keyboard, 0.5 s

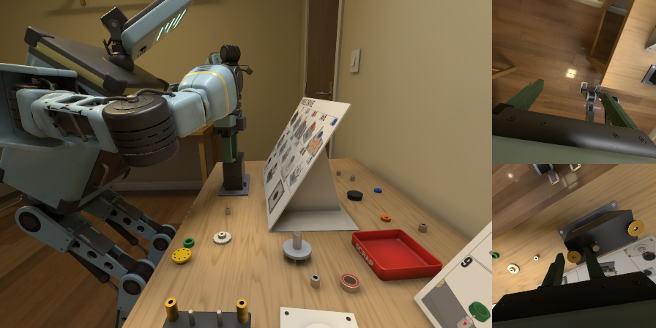R -51 181 647, -1 100 1, 29 0 96, 37. L -63 49 1125, 0 100 0, -5 0 -100, 110. Base. Camera 297, -1 30 95, 100 5 0

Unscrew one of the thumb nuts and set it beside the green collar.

R> e34 j1
